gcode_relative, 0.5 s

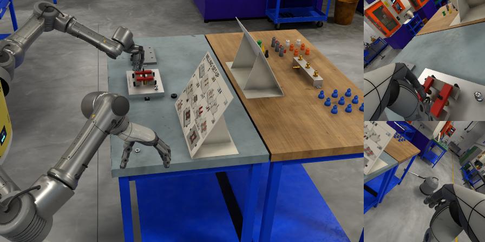R 580 -300 261, 0 0 -100, 100 0 0, 104, tips 9 -10 133, 25 112 135, 7 113 135, -11 113 131. L 625 617 114, 0 1 -100, -49 -87 0, 4, tips 17 -36 122, 18 -65 124, 7 -49 68, -12 -47 61. Base. Camera 530 -1290 1035, 13 83 -54, 99 -16 0

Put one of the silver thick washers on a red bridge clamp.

T1 G91 G1 X0.1 Y0.4 Z0.1
T2 G91 G1 X21.0 Y61.8 Z-11.2 A0.0 B0.0 C0.0 S0.0
T2 M100 (thumb) 0.0 -1.0 0.0
